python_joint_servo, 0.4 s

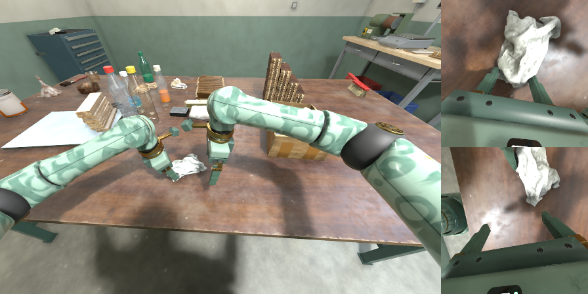R joints 96 10 -82 89 120 -103 10, 493 51 890, -4 20 -98, 98 18 0, 110. L joints 67 47 -57 108 103 -106 30, 522 203 815, 13 -20 -97, -83 -56 0, 64. Torso joints 221. Camera 200 4 1258, 72 4 -70, 6 -100 0
right.servo_j([1.682, 0.168, -1.429, 1.548, 2.091, -1.806, 0.180])
right.gripper.move(0.110)
left.servo_j([1.168, 0.816, -1.000, 1.886, 1.789, -1.848, 0.523])
left.gripper.move(0.064)
torso.move(0.221)

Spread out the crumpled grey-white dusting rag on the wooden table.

right.servo_j([1.684, 0.165, -1.429, 1.542, 2.092, -1.808, 0.180])
left.servo_j([1.107, 0.909, -0.958, 1.915, 1.865, -1.842, 0.164])
